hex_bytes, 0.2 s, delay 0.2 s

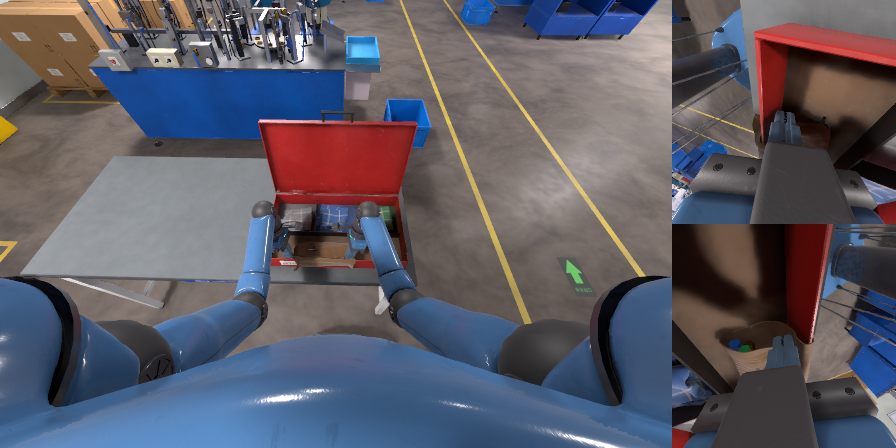R 52 815 358, -24 92 -30, 11 -28 -95, 3. L -183 814 361, 25 92 -30, 10 28 95, 2. Base. Head 0 58. Camera 1671, 0 85 53, 100 0 0

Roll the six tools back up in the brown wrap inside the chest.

80D7EE8327F27FD814F9B81680A83481280F800FD3800800800800800
